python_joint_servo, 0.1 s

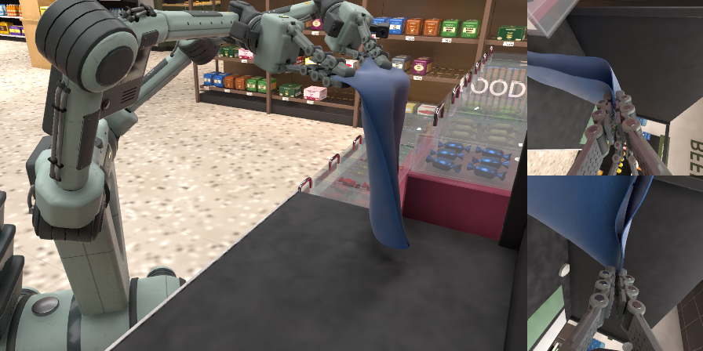R joints 164 31 -130 108 74 -114 6, 497 -336 1222, 42 -88 -22, 17 -16 97, 3. L joints 129 0 -112 47 7 55 50, 606 -249 1214, 1 -94 -33, 31 -31 90, 3. Torso joints 232. Camera 243 -920 1350, 21 89 -41, 97 -24 -1
right.servo_j([2.868, 0.538, -2.276, 1.893, 1.295, -1.991, 0.096])
right.gripper.move(0.003)
left.servo_j([2.252, 0.007, -1.951, 0.816, 0.130, 0.963, 0.870])
left.gripper.move(0.003)
torso.move(0.232)

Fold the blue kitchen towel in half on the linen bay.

right.servo_j([2.878, 0.528, -2.238, 1.864, 1.442, -2.011, 0.074])
right.gripper.move(0.000)
left.servo_j([2.267, 0.026, -1.978, 0.864, 0.124, 0.998, 0.927])
left.gripper.move(0.000)
torso.move(0.233)
